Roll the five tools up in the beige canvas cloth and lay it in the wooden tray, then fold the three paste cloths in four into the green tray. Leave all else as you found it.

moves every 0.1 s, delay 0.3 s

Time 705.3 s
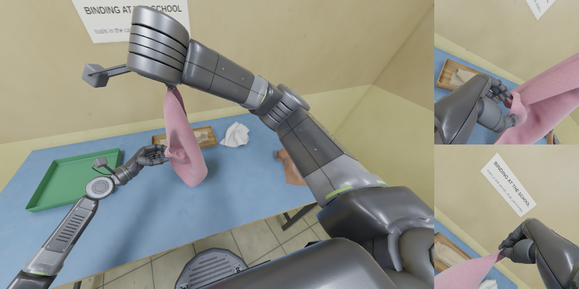C546 R466545348502588548465456583000t514543625i523549625m504550625r488547622l472550610e540553327 L449612338595517525526499403037t515479624i521427625m504427625r487427621l472425610e391615228

hold
hold
Lt500498500i500502500m500503500r500502500l500501500
Lt500495500i500505500m500505500r500505500l500504500
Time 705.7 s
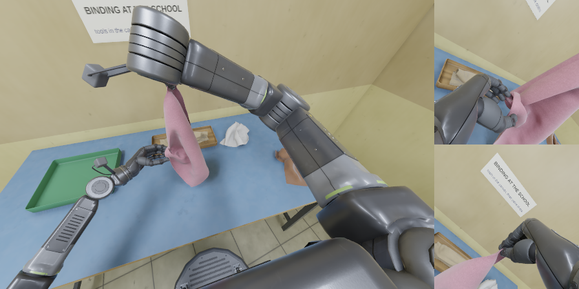C546 R466545348502588548465456583000t514543625i523549625m504550625r488547622l472550610e540553327 L449612338595517525526499403037t515479624i521427625m504427625r487427621l472425610e391615228

Lm500505500
Lt500496500i500505500m500505500r500505500l500504500
Lt500496500i500505500m500505500r500505500l500505500
Li500505500m500505500r500505500l500505500
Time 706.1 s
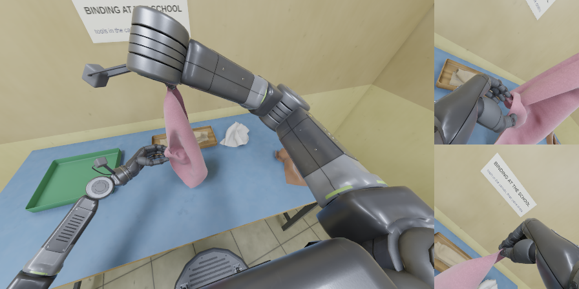C546 R466546348502588548465456583000t514543625i523549625m504550625r488547622l472550610e540553327 L449612338595517525526499403031t515476624i521430625m504430626r487430622l472427610e391615228

Lt500496500i500505500m500506500r500505500l500505500
Lt500496500i500505500m500506500r500505500l500506500
Lt500496500i500505500m500506500r500505500l500506500
Lt500496500i500505500m500506500r500505500l500506500
